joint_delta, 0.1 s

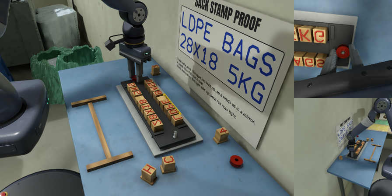R joints -19 41 93 0 46 166, 474 144 48, 0 0 -100, -55 83 0, 28. Torso joints 480. Camera 387 -552 460, 15 80 -59, 98 -18 -1

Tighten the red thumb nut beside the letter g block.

R499500500499501501515
